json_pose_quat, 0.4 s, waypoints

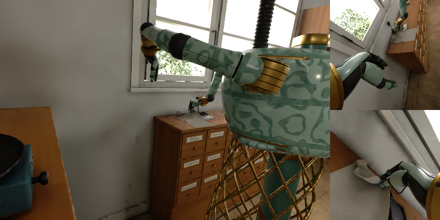R 285 -593 807, 26 -31 -91, 59 -69 40, 0, tips 11 36 105, 21 45 106, 1 42 107. L 432 -104 1035, 0 1 -100, -9 100 1, 46, tips 13 -9 105, 17 -69 105, 3 -69 105. Camera 217 682 1088, 19 -96 -22, -98 -21 7
{"right": {"position": [0.285, -0.593, 0.807], "rotation": [0.195, 0.918, 0.339, 0.068], "gripper": 0.000, "thumb": [0.011, 0.036, 0.105], "index": [0.021, 0.045, 0.106], "middle": [0.001, 0.042, 0.107]}, "left": {"position": [0.432, -0.104, 1.035], "rotation": [0.001, 0.044, -0.999, -0.003], "gripper": 0.046, "thumb": [0.013, -0.009, 0.105], "index": [0.017, -0.069, 0.105], "middle": [0.003, -0.069, 0.105]}}

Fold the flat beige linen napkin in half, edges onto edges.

{"right": {"position": [0.286, -0.596, 0.810], "rotation": [0.180, 0.941, 0.270, 0.094], "thumb": [0.015, 0.058, 0.097], "index": [0.017, 0.031, 0.100], "middle": [0.004, 0.032, 0.102]}, "left": {"thumb": [0.013, -0.010, 0.105], "index": [0.017, -0.068, 0.105], "middle": [0.003, -0.069, 0.106]}}
